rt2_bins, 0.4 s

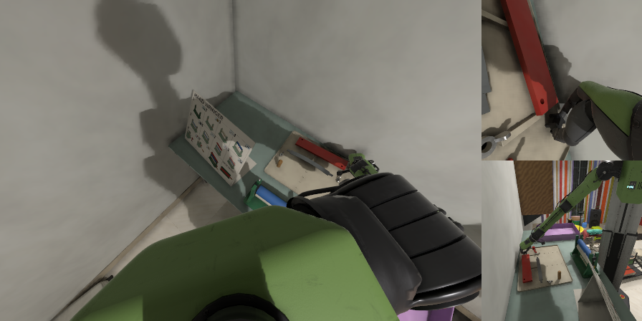R 260 -695 32, -24 -45 -86, 88 -47 0, 11, tips 15 28 124, 16 64 125, 6 44 71, -10 40 62. Base. Camera 109 -19 817, 42 -13 -90, -29 -96 0

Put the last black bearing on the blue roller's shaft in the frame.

0 128 128 129 128 128 128 255 128 128 128 128 128 128 128 128 126 128 128 126 128 128 128
